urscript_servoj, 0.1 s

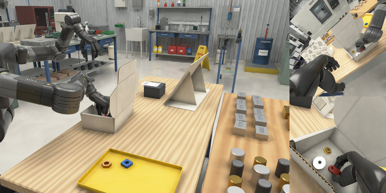R joints 80 27 -92 108 42 -97 106, 484 -90 19, 0 0 -100, 90 -43 0, 21, tips 15 29 125, 24 65 125, 7 64 126, -10 42 56, -22 41 51. L joints 80 45 -37 109 84 -99 15, 451 186 282, 0 0 -100, -75 66 0, 50, tips 14 -14 124, 21 -79 125, 4 -79 125, -12 -80 121, -27 -82 109. Torso joints 283. Base. Camera 347 -1157 538, 29 89 -36, 95 -31 1
servoj([1.4032, 0.4727, -1.5987, 1.8836, 0.7315, -1.6996, 1.8463]) # right
rq_move(199) # right
set_thumb([0.015, 0.029, 0.125]) # right
set_index([0.024, 0.065, 0.125]) # right
set_middle([0.007, 0.064, 0.126]) # right
set_ring([-0.010, 0.042, 0.056]) # right
set_little([-0.022, 0.041, 0.051]) # right
servoj([1.3977, 0.7847, -0.6463, 1.8998, 1.4582, -1.7248, 0.2548]) # left
rq_move(122) # left
set_thumb([0.014, -0.014, 0.124]) # left
set_index([0.021, -0.079, 0.125]) # left
set_middle([0.004, -0.079, 0.125]) # left
set_ring([-0.012, -0.080, 0.121]) # left
set_little([-0.027, -0.082, 0.109]) # left
set_torso([0.283])
set_base([0.000, 0.000, 0.0000])

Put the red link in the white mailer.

servoj([1.4037, 0.4744, -1.5979, 1.8842, 0.7321, -1.6990, 1.8453]) # right
rq_move(183) # right
set_thumb([0.015, 0.025, 0.125]) # right
set_index([0.024, 0.070, 0.125]) # right
set_middle([0.007, 0.069, 0.126]) # right
set_ring([-0.010, 0.042, 0.057]) # right
set_little([-0.022, 0.041, 0.052]) # right
set_thumb([0.015, -0.014, 0.124]) # left
set_base([0.000, 0.000, 0.0002])
